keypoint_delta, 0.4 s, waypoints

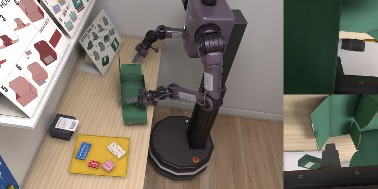R 10 1242 1470, -52 82 -23, 16 -17 -97, 0. L -17 1285 1138, -93 35 -6, 6 0 -100, 2. Base. Camera 1349, 4 73 68, 100 -5 0

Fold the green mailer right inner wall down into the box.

R460518569549515460551507462 L504511501497493504497493495 B500500500
